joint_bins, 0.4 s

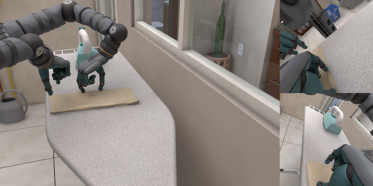R joints 100 4 -92 97 121 -44 -24, 269 195 942, -12 14 -98, -30 94 17, 30, tips 15 16 124, 15 78 126, 6 44 74, -10 40 66, -21 39 59. L joints -50 114 41 92 136 -98 -121, 324 315 895, 0 1 -100, 73 68 0, 30, tips 15 -16 124, 15 -77 125, 7 -44 74, -10 -40 66, -22 -39 59. Torso joints 633. Camera 902 -404 1304, -42 80 -43, 89 46 -1

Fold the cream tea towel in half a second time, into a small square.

156 137 100 137 114 160 191 79 128 128 128 128 128 128 128 128 128 128 128 128 128 128 128 127 128 128 128 127 129 127 83 128 128 128 128 128 128 128 128 128 128 128 128 128 128 128 130
